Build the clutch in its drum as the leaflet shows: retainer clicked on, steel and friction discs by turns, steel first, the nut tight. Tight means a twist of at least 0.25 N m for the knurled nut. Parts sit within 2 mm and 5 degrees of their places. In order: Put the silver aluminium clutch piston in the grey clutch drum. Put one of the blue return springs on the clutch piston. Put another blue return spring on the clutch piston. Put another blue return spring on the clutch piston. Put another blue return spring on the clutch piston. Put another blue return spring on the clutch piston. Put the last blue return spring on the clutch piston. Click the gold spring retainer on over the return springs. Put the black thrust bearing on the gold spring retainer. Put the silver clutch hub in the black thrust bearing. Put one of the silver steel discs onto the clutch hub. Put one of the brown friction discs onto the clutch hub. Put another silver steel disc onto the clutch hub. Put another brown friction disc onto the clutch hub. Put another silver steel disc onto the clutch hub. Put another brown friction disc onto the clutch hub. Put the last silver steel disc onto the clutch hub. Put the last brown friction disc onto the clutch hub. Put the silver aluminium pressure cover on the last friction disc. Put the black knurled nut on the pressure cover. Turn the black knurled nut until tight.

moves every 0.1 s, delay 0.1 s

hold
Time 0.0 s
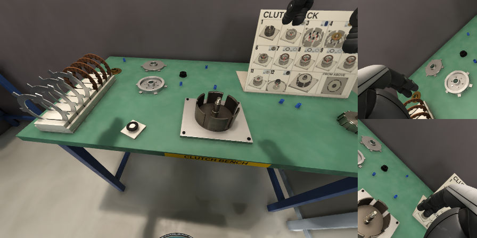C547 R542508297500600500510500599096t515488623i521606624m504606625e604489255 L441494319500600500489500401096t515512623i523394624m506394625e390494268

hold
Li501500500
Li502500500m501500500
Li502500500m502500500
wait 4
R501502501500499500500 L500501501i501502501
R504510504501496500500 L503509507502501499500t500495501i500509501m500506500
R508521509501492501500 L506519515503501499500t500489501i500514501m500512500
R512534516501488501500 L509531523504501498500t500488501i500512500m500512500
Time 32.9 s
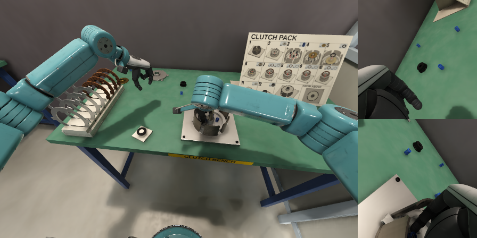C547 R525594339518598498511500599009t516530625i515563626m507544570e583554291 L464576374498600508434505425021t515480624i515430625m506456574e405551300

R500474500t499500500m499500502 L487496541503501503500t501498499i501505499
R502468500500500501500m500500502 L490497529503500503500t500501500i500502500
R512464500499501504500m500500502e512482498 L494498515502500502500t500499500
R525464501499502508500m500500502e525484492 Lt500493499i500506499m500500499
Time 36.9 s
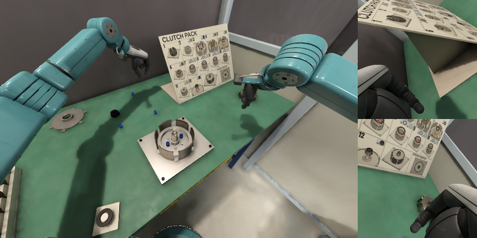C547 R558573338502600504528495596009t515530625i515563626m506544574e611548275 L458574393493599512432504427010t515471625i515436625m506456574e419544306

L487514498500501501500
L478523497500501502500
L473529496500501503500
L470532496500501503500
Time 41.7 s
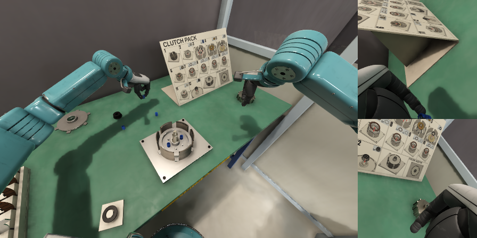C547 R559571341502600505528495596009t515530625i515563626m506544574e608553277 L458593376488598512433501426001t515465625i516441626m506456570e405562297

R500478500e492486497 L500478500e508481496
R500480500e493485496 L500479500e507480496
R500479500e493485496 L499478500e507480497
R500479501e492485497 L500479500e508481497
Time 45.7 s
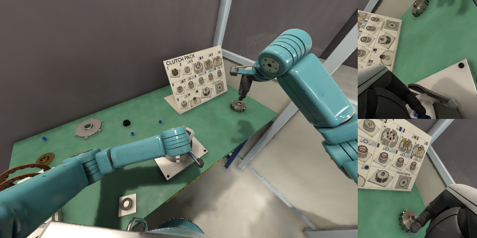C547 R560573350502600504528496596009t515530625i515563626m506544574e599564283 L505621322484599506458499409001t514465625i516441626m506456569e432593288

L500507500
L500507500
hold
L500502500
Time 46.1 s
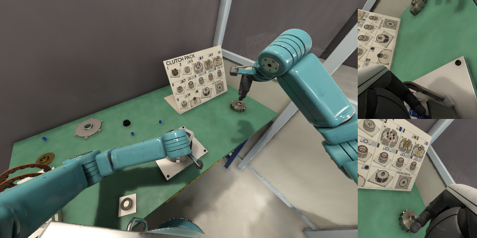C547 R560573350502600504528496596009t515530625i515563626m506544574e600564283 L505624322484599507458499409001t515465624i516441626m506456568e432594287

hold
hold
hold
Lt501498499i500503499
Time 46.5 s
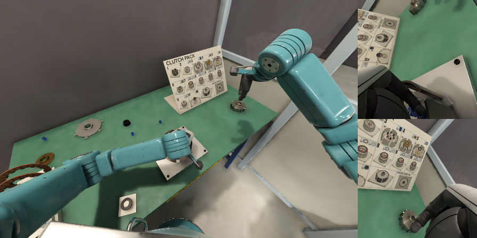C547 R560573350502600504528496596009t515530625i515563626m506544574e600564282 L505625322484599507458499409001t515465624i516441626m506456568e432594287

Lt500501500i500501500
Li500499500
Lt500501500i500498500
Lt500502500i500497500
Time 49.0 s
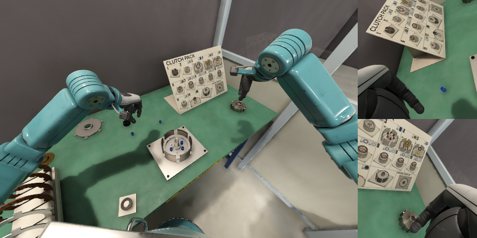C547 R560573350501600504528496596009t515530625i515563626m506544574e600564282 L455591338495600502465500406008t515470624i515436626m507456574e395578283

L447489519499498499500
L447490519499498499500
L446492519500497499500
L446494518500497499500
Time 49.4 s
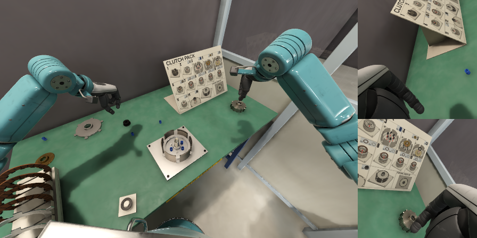C547 R560573350501600504528496596009t515530625i515563626m506544574e600564282 L433586346497600500468499405008t515470624i515436626m507456574e384570276

L445498518500497500500
L445501518500497500500
L446505516499497500500
L446509514500497501500
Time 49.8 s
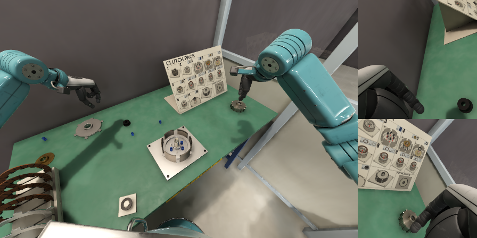C547 R560573350501600504528496596009t515530625i515563626m506544574e600564282 L410586354498600500472499404008t515470624i515436626m507456574e378565271

L447514512500497501500
L448520509500496502500
L450526505500496502500
L451530500501496503500
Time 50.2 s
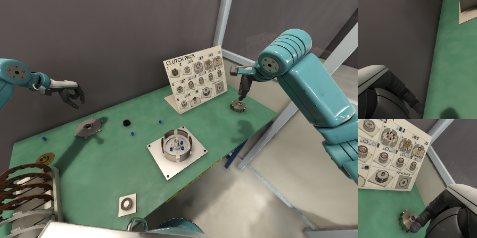C547 R560573350501600504528496596009t515530625i515563626m506544574e600564282 L388593358497600499476498403008t515470624i515436626m507456574e376563268

L453532496501496503500
L456534492501496503500
L457534488500496503500
L457534485501496504500
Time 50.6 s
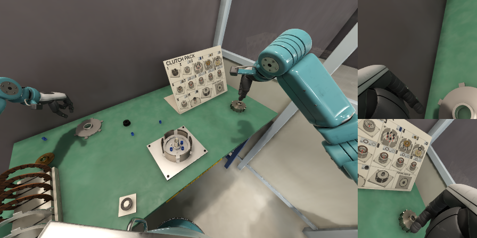C547 R560573350501600504528496596009t515530625i515563626m506544574e600564282 L369606357494600499482498402008t515470624i515436626m507456574e374564264

L457532482501496504500
L457530479501496504500
L455526478501496504500
L454522476501496504500
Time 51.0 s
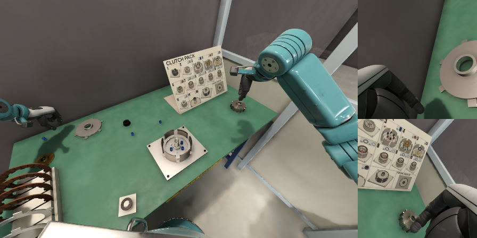C547 R560573350501600504528496596009t515530625i515563626m506544574e600564282 L350619349489599500487499401008t515470624i515436626m507456574e373566258

L459516478501496504500
L468510482501497504500
L479505489
L490501495
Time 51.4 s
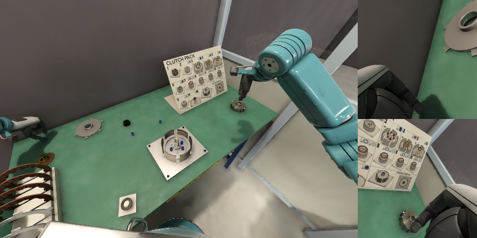C547 R560573350501600504528496596009t515530625i515563626m506544574e600564283 L334625341484599501492500400008t515470624i515436626m507456574e372566255

L498500499
hold
hold
L501506501t500502500i500499500
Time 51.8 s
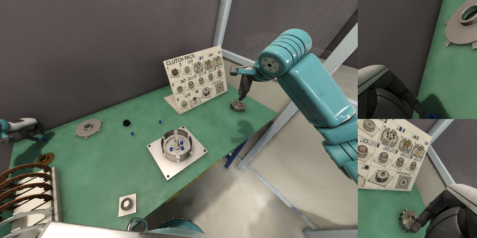C547 R560573350502600504528496596009t515530625i515563626m506544574e600564282 L333625340484599501492500400008t515470624i515436626m507456574e372566255

L501511502500500501500
L501514502
L500513501
L501509500
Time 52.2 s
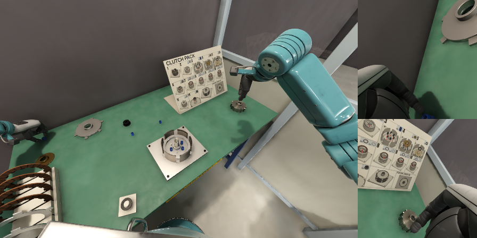C547 R560573350502600504528496596009t515530625i515563626m506544574e599564282 L333630340483598501492500400010t515471624i515436626m507456574e373568256

hold
hold
hold
Lt500494500i501506500
hold
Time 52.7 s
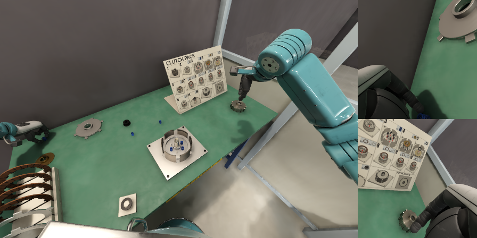C547 R560573350502600504528496596009t515530625i515563626m506544574e599564282 L334631341483598501492500400010t515471624i515436626m507456574e374570257

Lt500494500i501507500
Lt500495500i500507500
Lt500498499i500503499
Lt501496498i501505497m500500498
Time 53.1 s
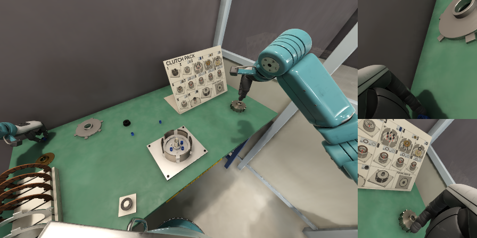C547 R560573350502600504528496596009t515530625i515563626m506544574e599564283 L334631341483598501492500400002t515466625i516442627m507456574e374570257

Li501504498m500500497
Lt500493499i501506499m500500497
L500495500m500500497
L501487501499502500500
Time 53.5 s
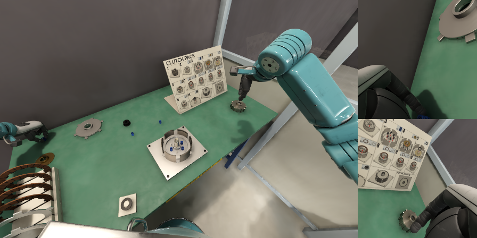C547 R560573350502600504528496596009t515530625i515563626m506544574e599564282 L334631340483598501492500400001t515465624i516442626m507456571e374570257

L508483504498506499500i501507498m500500497
L519484507496512499500
L531488510495515499500e499493507
L544490513495517499500
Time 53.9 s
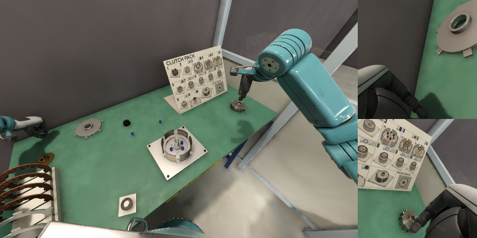C547 R560573350502600504528496596009t515530625i515563626m506544574e599564283 L339625342483599499481496402000t515462624i517447625m507456568e373567257

L552491513496516498500
L556491511497515498500t500500501i500500501m499500506
L557490508498514498500t500497501i500501501
L557490505498513498500t500496500i500502500m500500505
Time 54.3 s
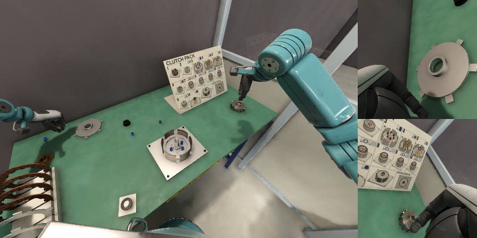C547 R560573350502600504528496596009t515530625i515563626m506544574e599564282 L360621347484599498459491409000t515461625i517447626m506456571e373566259

L557490502499512498500t501495498i501505498m500500501
L544491500499509498500t501495498i501506498m500500498
L521495499i500503499m500500497
L505499500t500495499i499500500m500500499
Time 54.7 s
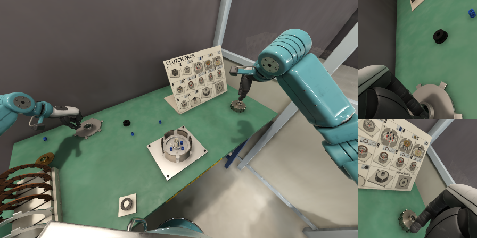C547 R560573350502600504528496596009t515530625i515563626m506544574e599564283 L380617348485599498446490416000t515461625i517451625m506456573e373567259

L500501500500500499500t500496499i500499500
Lt500495499i500501500m500500501
Lt501494498i501502499m501500500
L500500500m501500500
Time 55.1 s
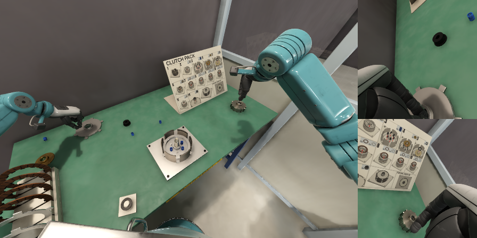C547 R560573350502600504528496596009t515530625i515563626m506544574e599564282 L381617348486599498446491417000t515460625i517449626m506456572e373567259

Lt501494498i501504498m500500498
L497501501501501501500t500496499i500504499
L489503502503503502500t500502500i499498500m499500500
L478506503505505504500t500510500i499490500m500500503
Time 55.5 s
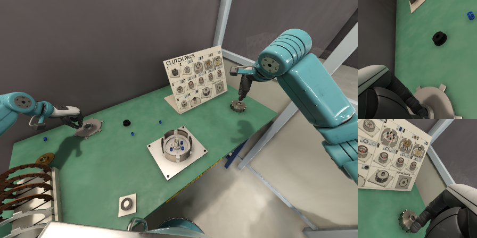C547 R560573350502600504528496596009t515530625i515563626m506544574e599564282 L380617348485599499445491417000t515459624i517447626m506456571e373567259

L467510503508507506500t500513500i499487500
L459511500510508508500
L455511494511509510500m500500501
L454508489510509511500t500502500
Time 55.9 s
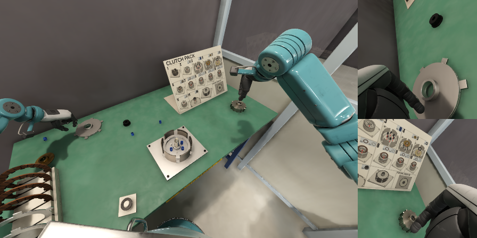C547 R560573350501600504528496596009t515530625i515563626m506544574e600564282 L365621349477597513437496422010t515471624i516435626m506456574e373568257

L454507486510508511500
L454507484509508512500
L456507482508507513500t500499500
L461506482507506512500
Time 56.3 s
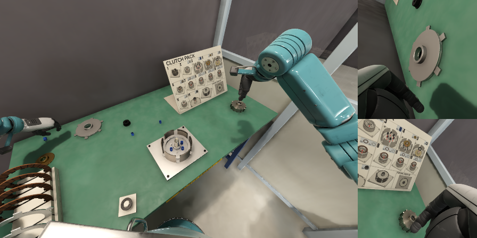C547 R560573350501600504528496596009t515530625i515563626m506544574e600564282 L346624344465589529429495430012t515472624i516435626m506456574e372568252

L470505486506505509500
L481504491504504507500
L491502496
hold
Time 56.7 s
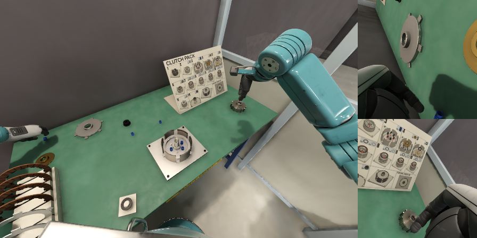C547 R560573350501600504528496596009t515530625i515563626m506544574e600564282 L334625339457582539425492434011t515471624i516435626m506456574e372570248

hold
hold
L500508503
L499515505
L500518504
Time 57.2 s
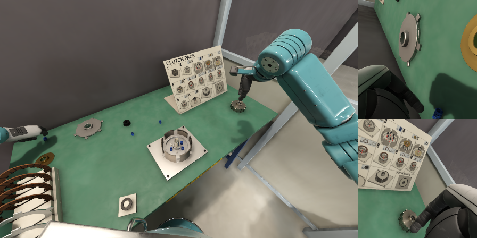C547 R560573350502600504528495596009t515530625i515563626m506544574e599564283 L334626339457582538425491434011t515471624i516435626m506456574e372571249

L500515501
L500509500
hold
hold
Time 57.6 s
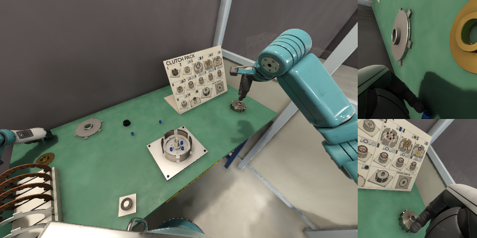C547 R560573350502600504528495596009t515530625i515563626m506544574e599564283 L334632341457581539425492434010t515471624i515435626m506456574e374574252

hold
Lt500495500i500504500
hold
Lt500495500i500505500
Lt500495500i501506500
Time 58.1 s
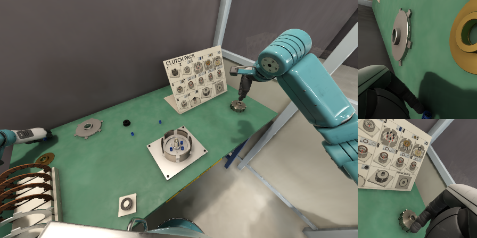C547 R560574350501600504528496596009t515530625i515563626m506544574e599564283 L334632341457581539425492434006t515468624i515437626m506456574e374574252

Lt500496500i501506500
Lt500496500i501507500
Lt501498499i501505498
Lt501496498i501506497m500500497
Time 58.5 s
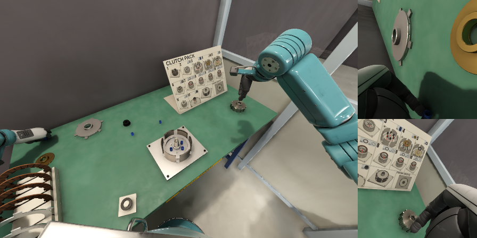C547 R560573350501600504528496596009t515530625i515563626m506544574e599564283 L334632341457581539425492434001t515464625i515440627m506456574e374574252

hold
Li501505499m500500497
L500499499m500500497
L500492499
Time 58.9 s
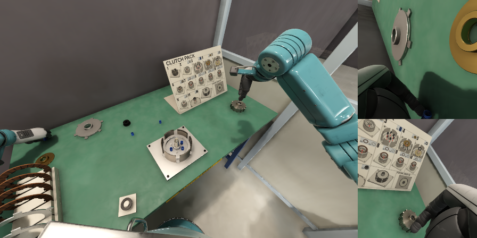C547 R560573350501600504528496596009t515530625i515563626m506544574e599564283 L334632341457581539425492434001t515464624i516441626m506456571e374574252

L503486501498500497500
L508484503496499492500m500500499
L516486508493497487500t500499500i500502499m500500499
L527489512491496485500t500503502i500500501m500500505
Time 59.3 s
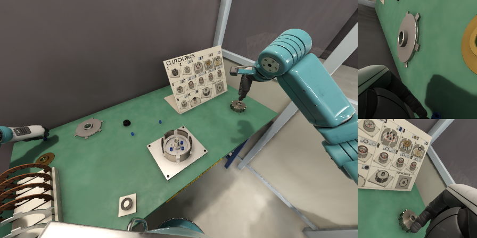C547 R560573350502600504528495596009t515530625i515563626m506544574e599564283 L336627341461585536425493434000t516461623i517446625m506456569e373571252

L538490516491495484500t499500502i500502501
L546491518491495483500t499498501i500503501
L551493518490495482500t500494500
L551494518490496483500t501495498i501505498
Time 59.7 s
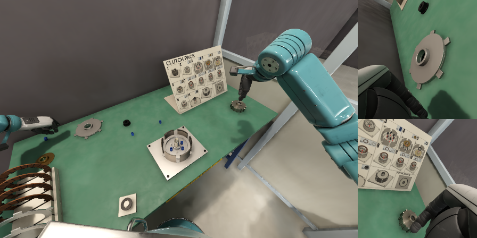C547 R560573350502600504528495596009t515530625i515563626m506544574e599564283 L351624346479595522429501429000t515461625i516447626m506456574e374569259

L533497512494497489500t501495498i501506498m500500497
L513499504498499496500
Lm500500497
Lm500500497
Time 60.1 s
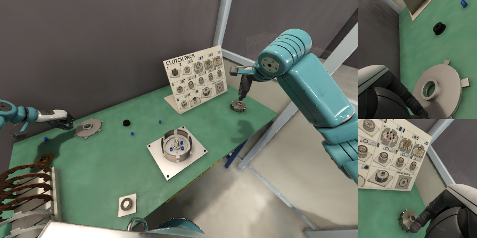C547 R560573350502600504528496596009t515530625i515563626m506544574e599564282 L366622351494599512433505426000t515460624i517449625m506456572e377571264

hold
L498500499501500501500t500496499i500504499
L491500496503500504500t500501499i500498500m500500501
L482500493505500507500t500508500i499490501m500500504
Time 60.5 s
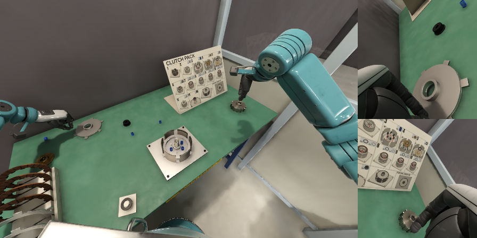C547 R560573350501600504528496596009t515530625i515563626m506544574e599564282 L365622350493599513433505426000t515460624i517449625m507456569e377571264

L473501490507501510500t500511500i499486500m500500505
L468503487509501512500
L465503487510501512500i499493498
L464503487510501513500
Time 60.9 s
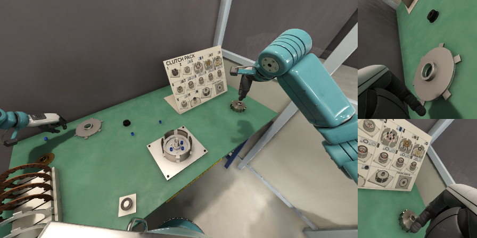C547 R560573350501600504528496596009t515530625i515563626m506544574e600564282 L355623347481596522432503427007t515470624i516438626m507456574e374570257

L464505487510501513500
L468507487509501512500
L474507490508500510500
L482505493506500508500
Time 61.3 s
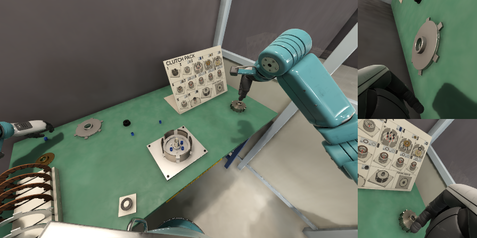C547 R560573350501600504528496596009t515530625i515563626m506544574e600564282 L340624342465587536430501429010t515471624i515436625m507456574e373572250

L491503496
hold
hold
L500506501500502500500
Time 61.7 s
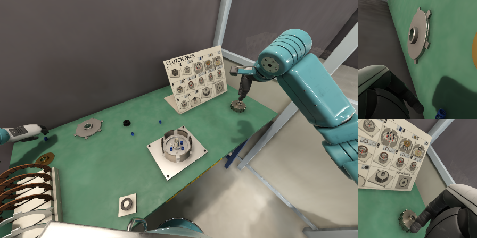C547 R560573350501600504528496596009t515530625i515563626m506544574e600564283 L335625340459582541430501429010t515471624i515436625m507456574e374574247

L499512500500504500500
L500513500
L500511500500502500500
L501509500
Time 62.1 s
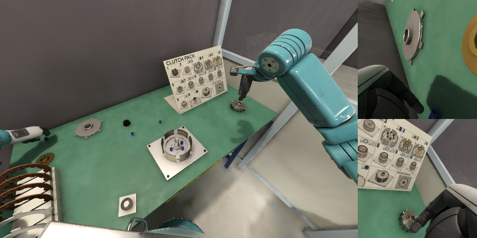C547 R560573350502600504528496596009t515530625i515563626m506544574e600564282 L334629340461582542427501431010t515471624i515436625m507456574e375575250

L501508500
L500505500
hold
hold
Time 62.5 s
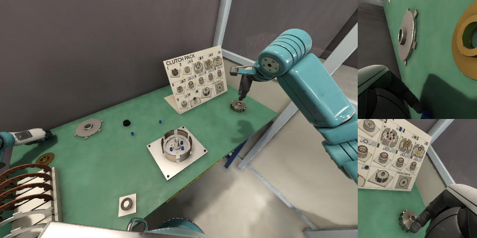C547 R560573350502600504528496596009t515530625i515563626m506544574e599564282 L335632340461582542427501432010t515471624i515436625m507456574e376577252

Lt500497500i500501500
Lt500494500i500504500
hold
Lt501495500i501504500
Lt501496500i501504500
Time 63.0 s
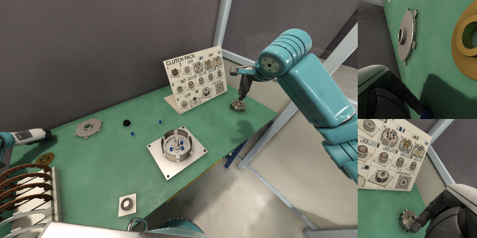C547 R560573350502600504528496596009t515530625i515563626m506544574e599564283 L335632340461582542427500432004t515466624i515439625m507456574e376577252

Lt500495500i500504500
Lt500498499i500502499
Lt501495498i501505498m500501498
Lt501497499i501503499m500500497
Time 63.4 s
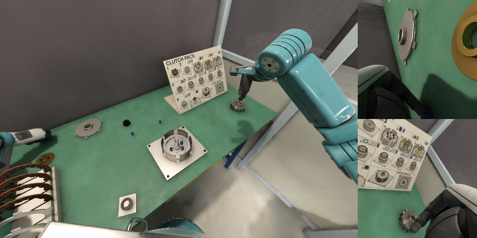C547 R560573350502600504528496596009t515530625i515563626m506544574e599564283 L335632340461582542427500432001t515465625i516440625m507456574e376577251

Lt501496499i501504499m500500497
Lm500500497
Li500504499m500500497
L500500500
L500498500
L500495500
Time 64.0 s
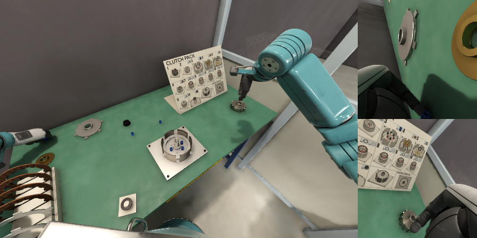C547 R560573350502600504528496596009t515530625i515563626m506544574e599564282 L335632340461582542427501432001t515465624i516441625m507456569e376577251

L500492500
L500491501
L500494501
L500497500
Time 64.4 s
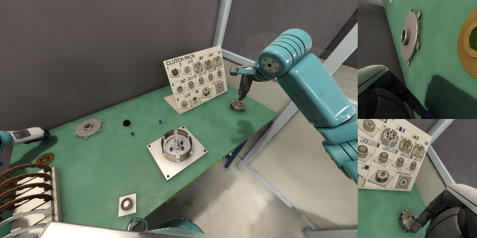C547 R560573350502600504528496596009t515530625i515563626m506544574e599564283 L335629340461582542427500432001t515465624i516441625m507456569e375576250

hold
hold
hold
L510496503498499497500
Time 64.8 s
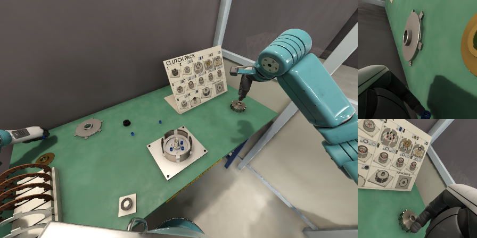C547 R560573350502600504528496596009t515530625i515563626m506544574e599564283 L335629340461582542427500432001t515465624i516441625m507456569e375575250

L522491506495499493500
L535487510492499489500
L544485512490499486500e495487506
L550486514489499485500
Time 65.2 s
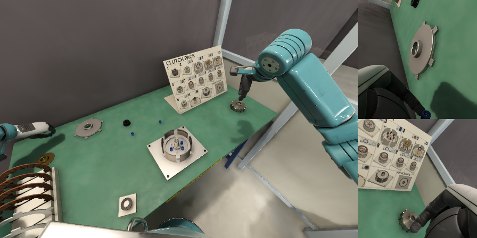C547 R560573350502600504528496596009t515530625i515563626m506544574e599564283 L346625343470589535428503431001t515465624i516441625m507456569e374573250

L551488514488499484500
L552490514488498484500
L552491514488498484500t500495499i501504499m500500499
L552493514489497484500i501505499
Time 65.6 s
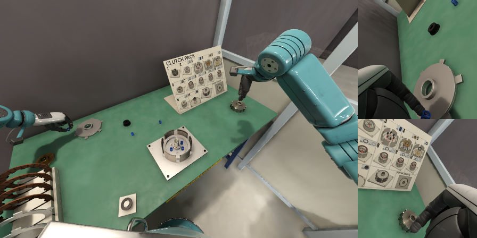C547 R560574350502600504528496596009t515530625i515563626m506544574e599564282 L368621348490598518431506428001t515465624i516441625m507456569e374570256

L551495513489497484500m500500498
L551496513488497484500
L552497513488497484500
L552499512488496485500i500504499
